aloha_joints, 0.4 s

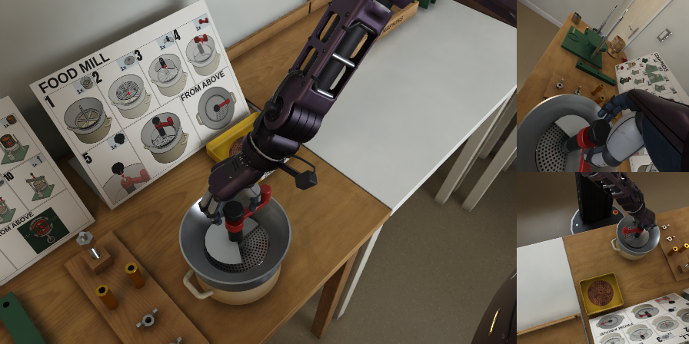R joints 96 25 -144 102 14 -12 85, 462 -41 207, -1 -2 -100, 53 85 -2, 47, tips 13 10 104, 20 69 105, 6 69 105, -8 34 55, -18 33 50. Torso joints 916. Base. Camera 189 223 804, 39 -47 -79, -77 -64 0
[1.672, 0.431, -2.512, 1.775, 0.245, -0.215, 1.483, 0.58, 0.013, 0.010, 0.104, 0.020, 0.069, 0.105, 0.006, 0.069, 0.105, -0.008, 0.034, 0.055, -0.018, 0.033, 0.050, 0.916, 0.000, 0.000, 0.000]

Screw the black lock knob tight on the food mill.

[1.659, 0.352, -2.540, 1.487, -0.040, 0.394, 1.323, 0.58, 0.013, 0.010, 0.104, 0.020, 0.069, 0.105, 0.006, 0.070, 0.105, -0.008, 0.034, 0.055, -0.018, 0.033, 0.050, 0.916, 0.000, 0.000, 0.000]
